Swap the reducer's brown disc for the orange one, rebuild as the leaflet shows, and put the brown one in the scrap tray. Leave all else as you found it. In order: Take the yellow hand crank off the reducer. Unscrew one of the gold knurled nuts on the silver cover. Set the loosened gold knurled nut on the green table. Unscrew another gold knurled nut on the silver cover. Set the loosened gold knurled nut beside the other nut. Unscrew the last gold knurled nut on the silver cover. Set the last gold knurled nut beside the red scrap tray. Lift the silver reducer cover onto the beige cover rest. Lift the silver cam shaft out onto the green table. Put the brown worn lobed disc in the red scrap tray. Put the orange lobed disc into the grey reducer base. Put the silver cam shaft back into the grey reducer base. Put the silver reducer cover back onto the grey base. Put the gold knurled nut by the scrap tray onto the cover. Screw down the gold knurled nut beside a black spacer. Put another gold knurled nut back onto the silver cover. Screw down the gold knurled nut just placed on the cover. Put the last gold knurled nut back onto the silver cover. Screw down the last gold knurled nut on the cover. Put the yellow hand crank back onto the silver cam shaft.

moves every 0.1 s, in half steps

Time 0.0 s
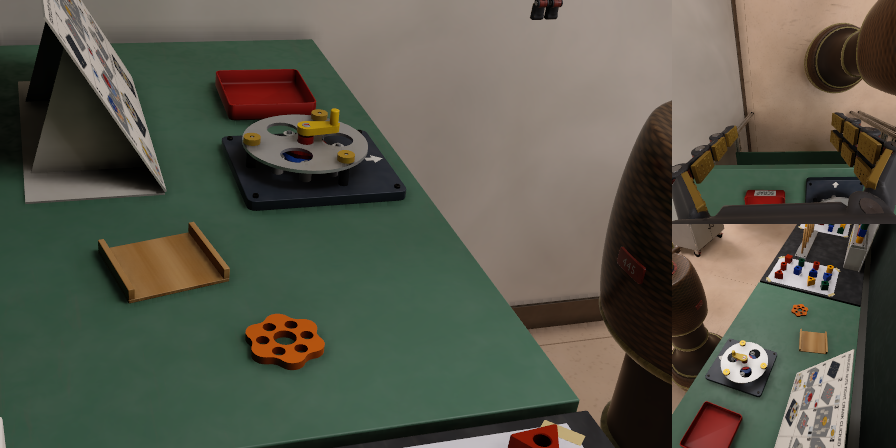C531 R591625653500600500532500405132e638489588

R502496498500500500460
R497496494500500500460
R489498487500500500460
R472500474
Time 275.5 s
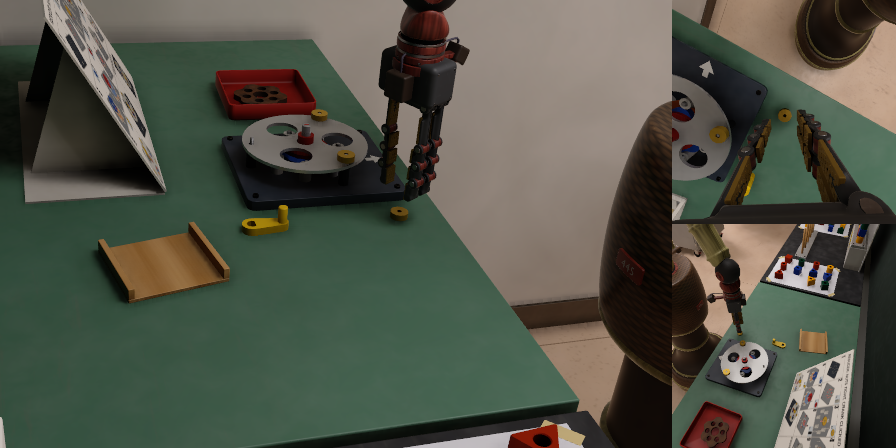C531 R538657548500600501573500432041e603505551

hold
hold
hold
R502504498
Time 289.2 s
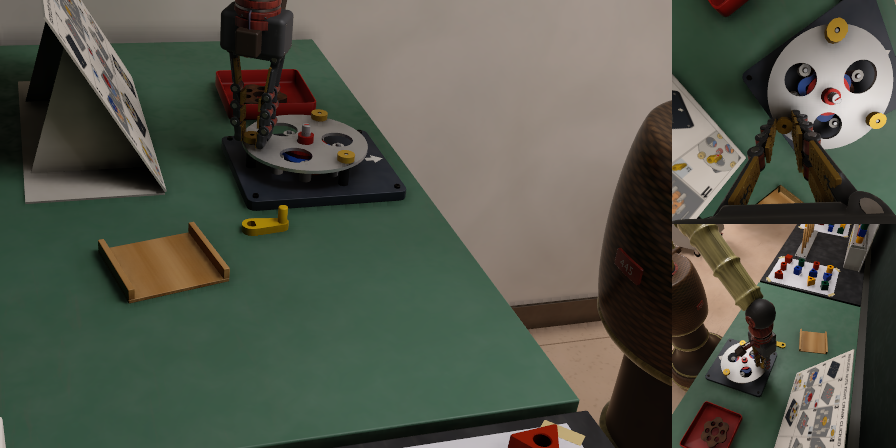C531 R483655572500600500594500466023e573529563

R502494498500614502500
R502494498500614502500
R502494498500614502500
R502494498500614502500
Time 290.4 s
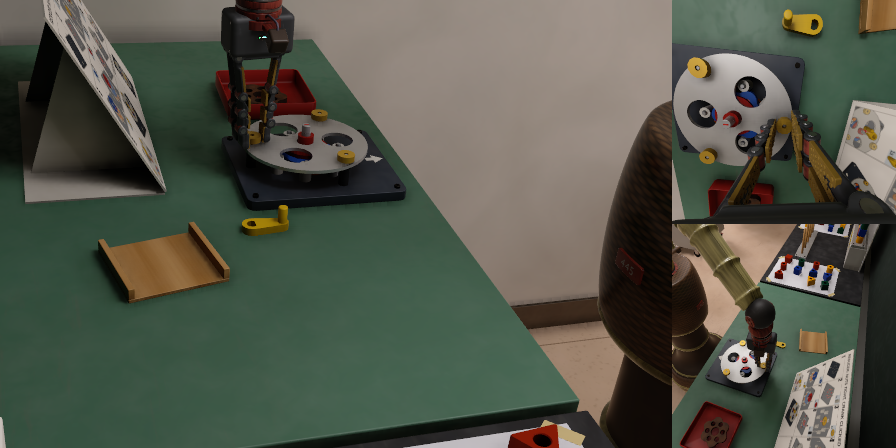C531 R484655572500600500406500467023e573529563

R500494500500614500500
R500494500500614500500
R502494500502614500500
R502494500502614500500
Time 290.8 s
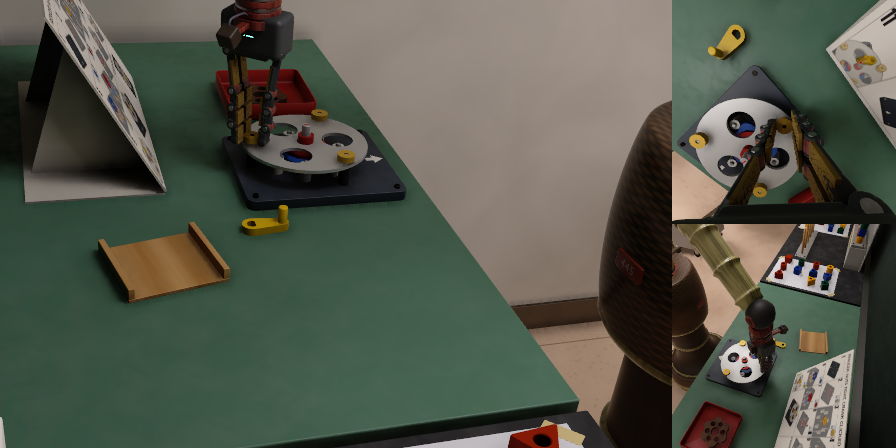C531 R484655572500600500412501547023e573529563

R502494500500616500515
R502494500500616502511
R502494500502606500500
R502494500502568500500
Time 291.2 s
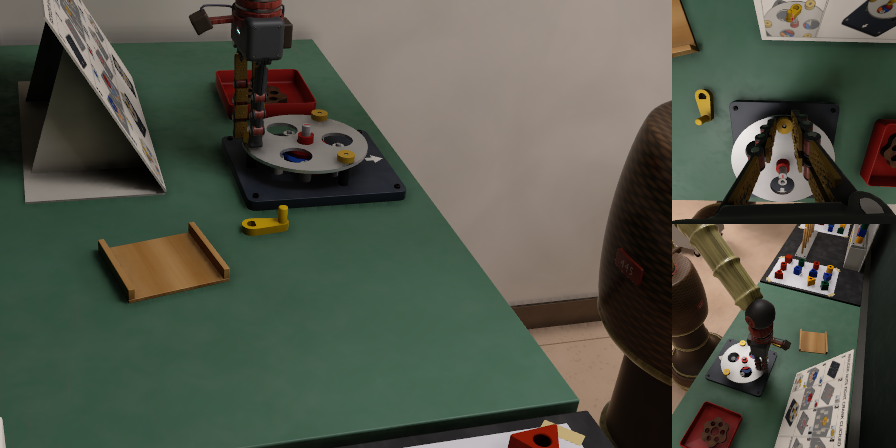C531 R483655572500600500473500596025e573529563

R504496500500520500500
R504498498500458500500
R504498498500412500500
R502496498500390500500
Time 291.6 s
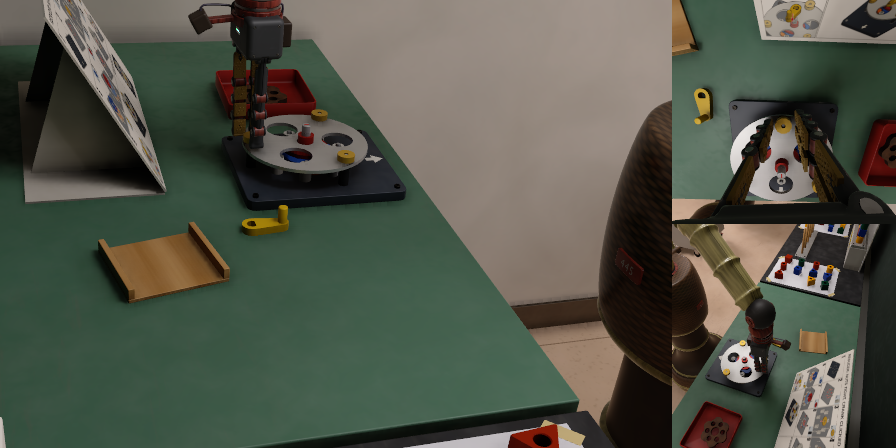C531 R483654572500600500464500593034e573529563

R504496498500386500500
R502496498500386500500
R504496498500386500500
R504496500500386500500
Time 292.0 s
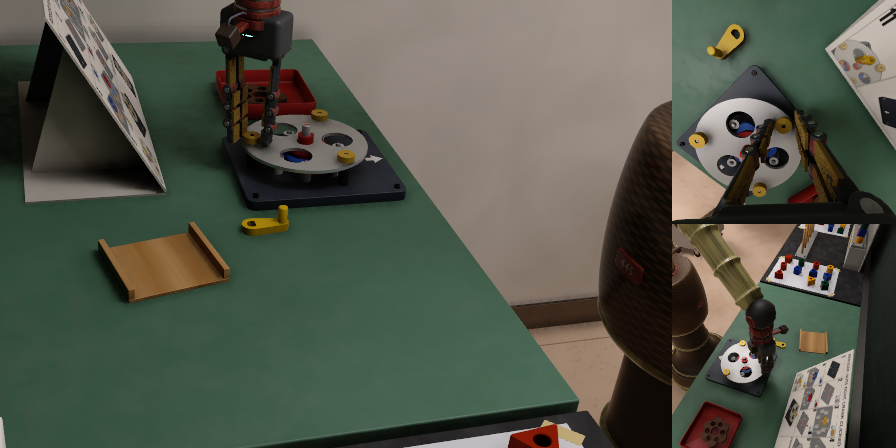C531 R483655572500600500404500528034e573529563

R504496500500386500500
R502496498500386500500
R502496498500386500500
R502496498500386500500
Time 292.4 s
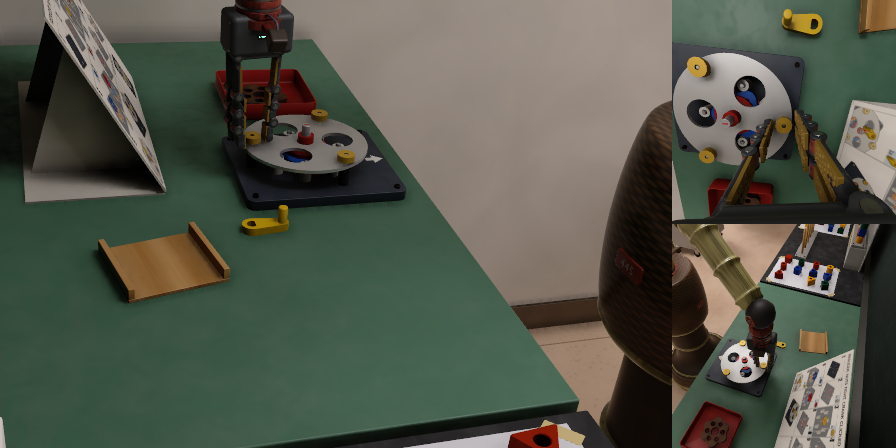C531 R483654572500600500414500448034e573529563

R502496500500386500500
R502496500500386500500
R502496498500386500500
R504496498500386500500
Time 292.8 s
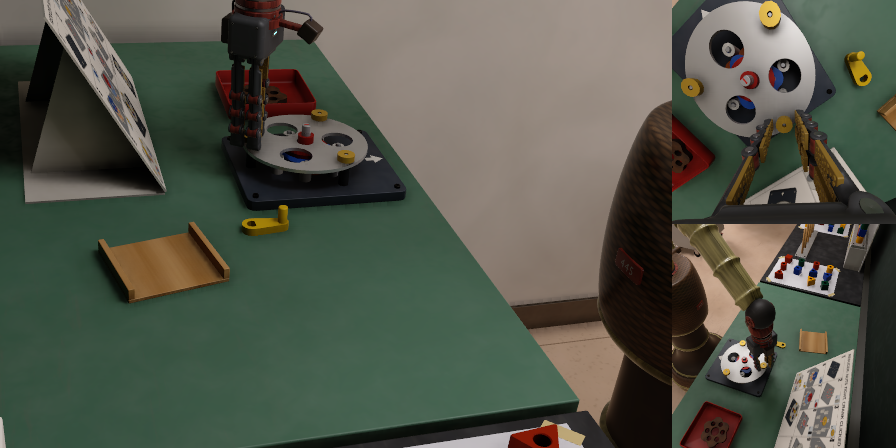C531 R483655572500600500480500402034e573529563

R504496498500386500500
R502496500500386500500
R502496498500386500500
R502496498500386500500
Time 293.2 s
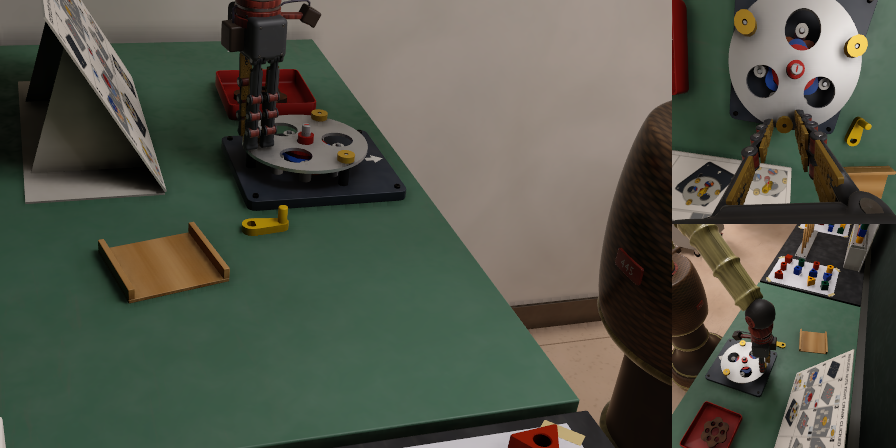C531 R483655572500600500558500418034e573529563

R504496498500386500500
R502496498500386500500
R502496500500386500500
R502496500500386502500
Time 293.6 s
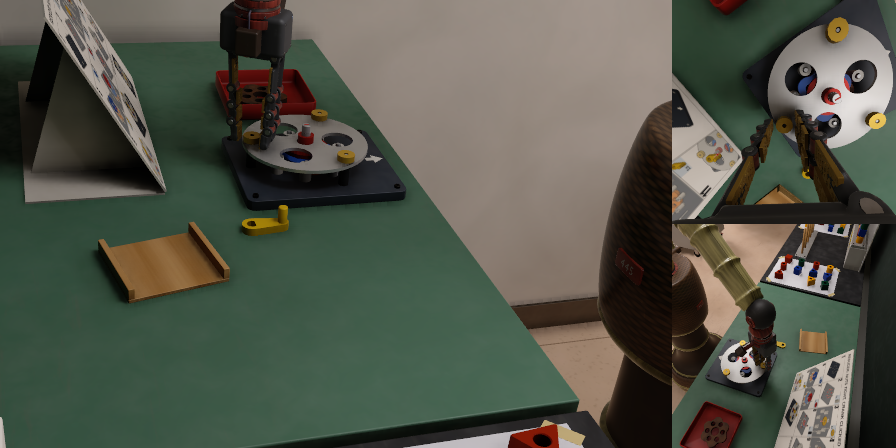C531 R483654572501600500597499477034e573530563

R504496498500386502500
R504496498500386500500
R502496498500386500481
R502496498500386500500
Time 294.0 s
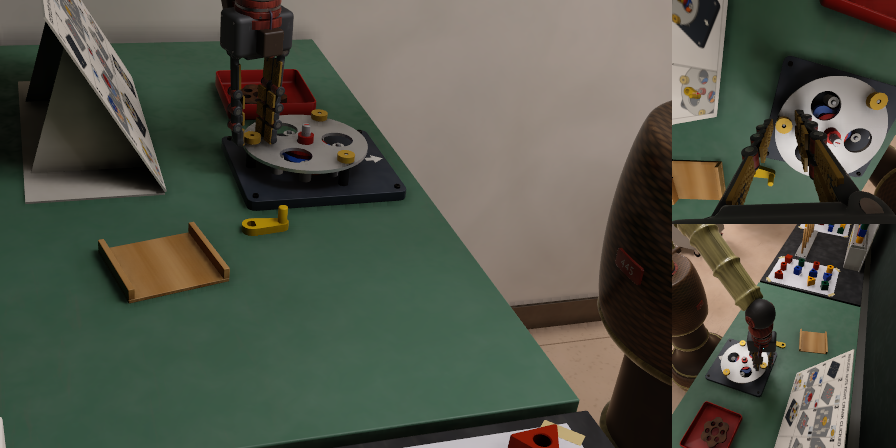C531 R483654572500600500577500564034e573529563

R502496498500394500500
R504496498500432500500
hold
R504496500
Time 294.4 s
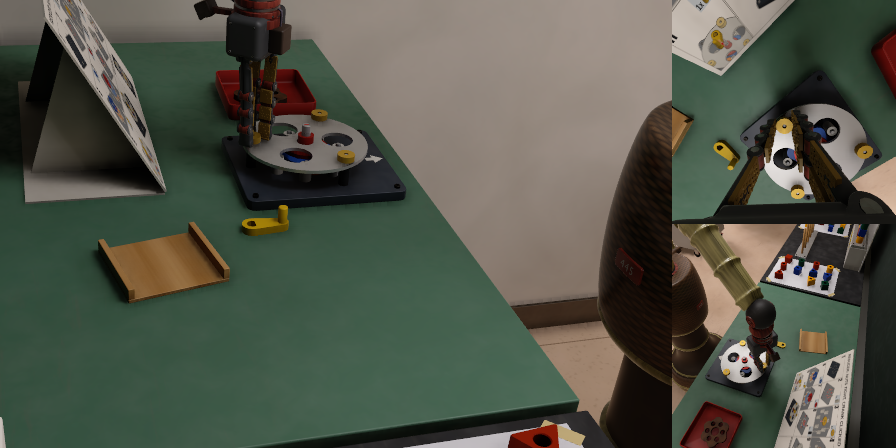C531 R483655572501600500536500593024e573529563

hold
hold
hold
R504496500500546502500
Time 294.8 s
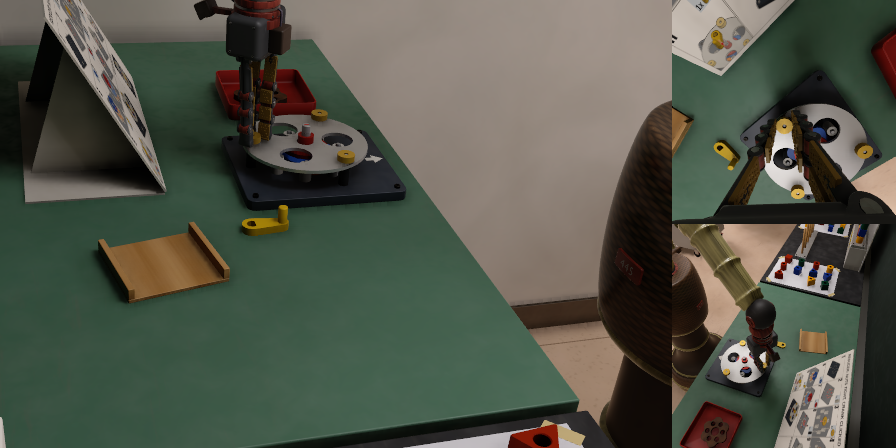C531 R483655572501600500536500593023e573529563

R504496500500590502500
R504496500500612500500
R504496498500614500500
R504496498500616500500
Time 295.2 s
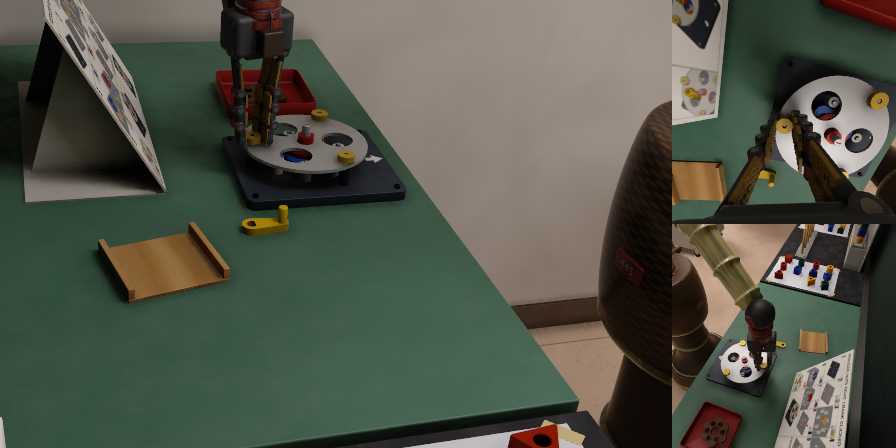C531 R483655572500600500589500546023e573529563

R504496498500614500500
R504496498500614500500
R504496498500614500500
R502496498500614500500
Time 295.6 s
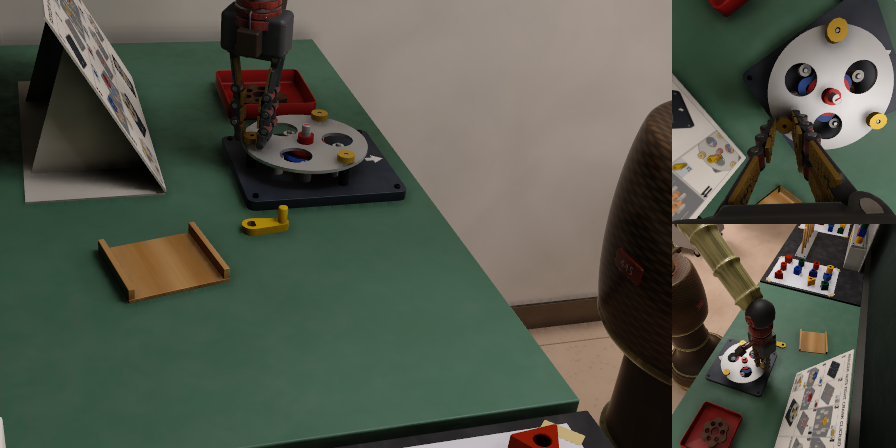C531 R483655572500600500594500466023e573529563

R502496498500614500500
R502496498500614500500
R502496498500614500500
R502496498500614502500
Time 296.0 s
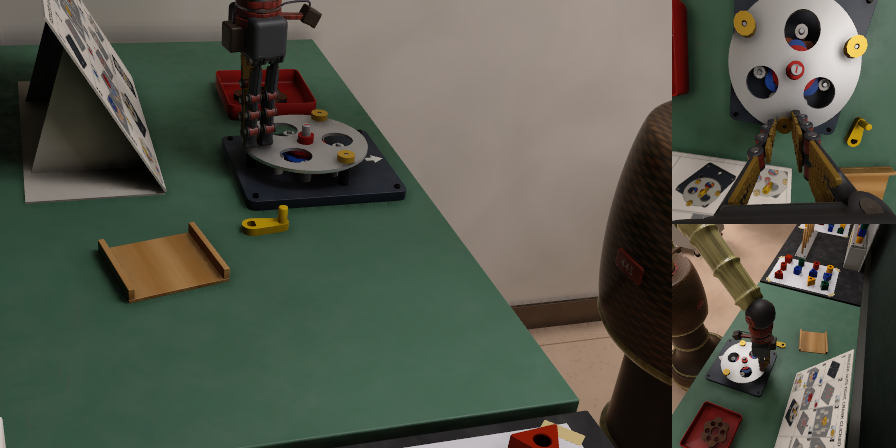C531 R484655572500600500549500413023e573529563

R502496498500614502500
R500496498500614502500
R500496498500614500500
R500496498500614502500
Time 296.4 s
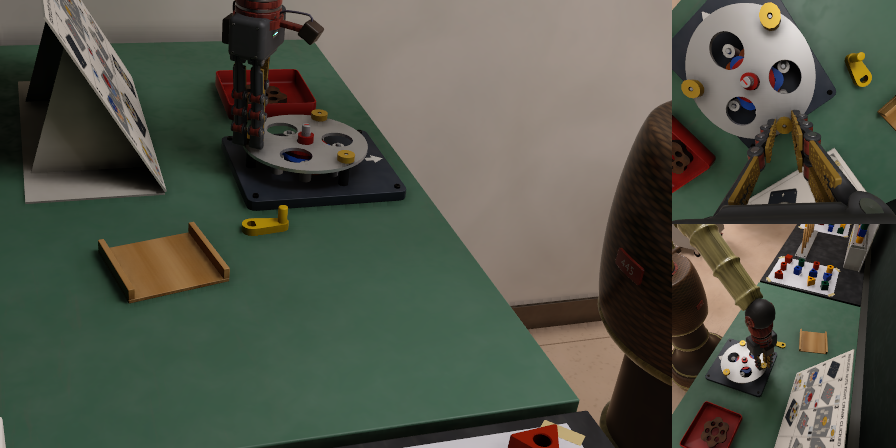C531 R484655572501600500460500408023e573529563

R500496498500614502500
R500496498500614502500
R500494500500616502500
R500494500500616502500
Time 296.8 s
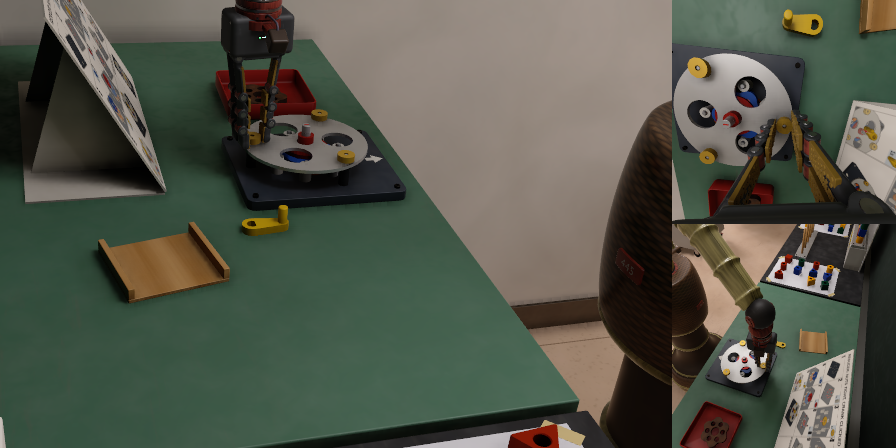C531 R484655572500600500405500468023e573529563

R500494500500614502500
R500494500500614502500
R500494500502614500500
R502494500502614500500
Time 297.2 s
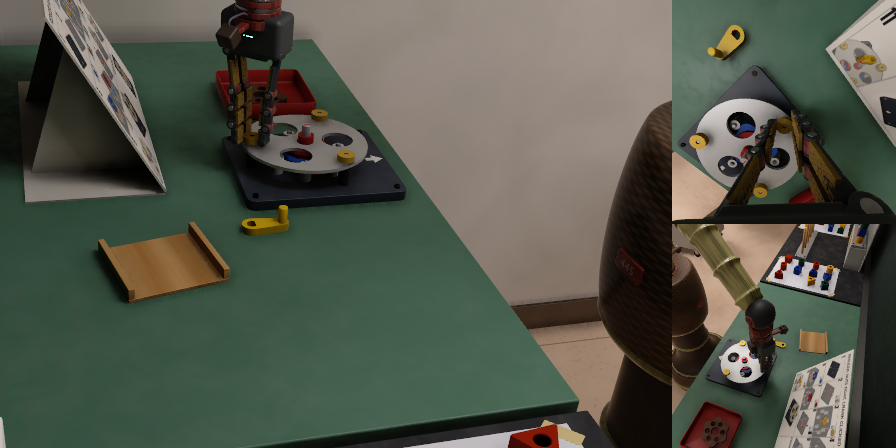C531 R484655572501600500412501547023e573530563

R502494500500614502515
R502494500500614502511
R502494500502606500500
R502496500502568500500
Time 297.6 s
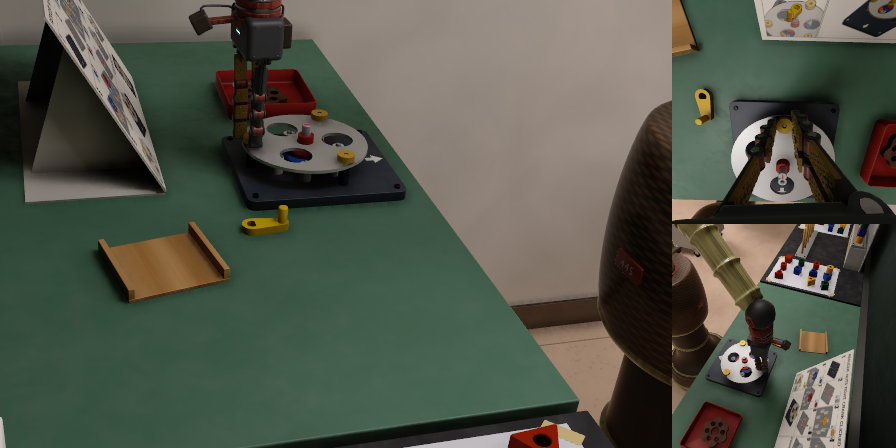C531 R483655572500600499465501593023e573529563

R502496500500520500500
R504498500500460500500
R504496498500412500500
R504496498500390500500
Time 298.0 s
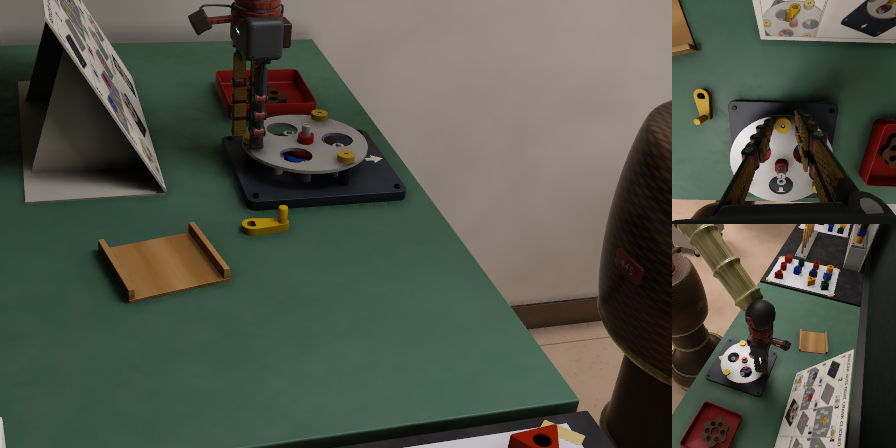C531 R483655572500600500455500589034e573529563

R504496498500386500500
R502496498500386500500
R502496498500386500500
R502496498500386500500
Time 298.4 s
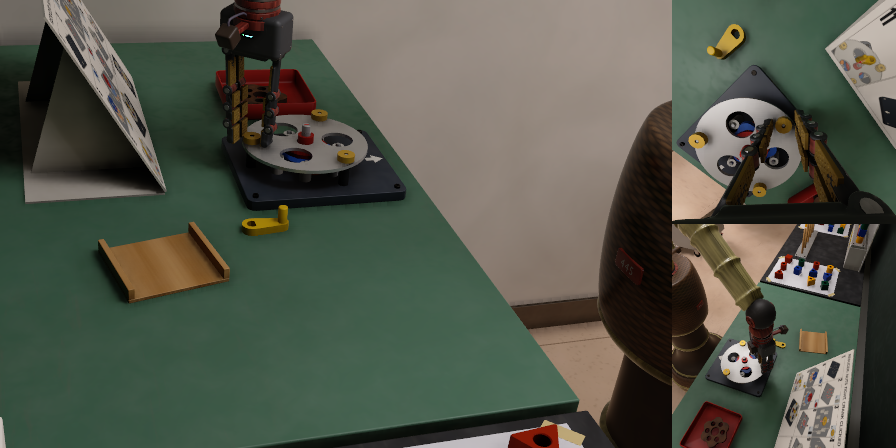C531 R483655572500600500404500528034e573529563

R504496500500386500500
R504496500500386500500
R502496498500386500500
R502496498500386500500
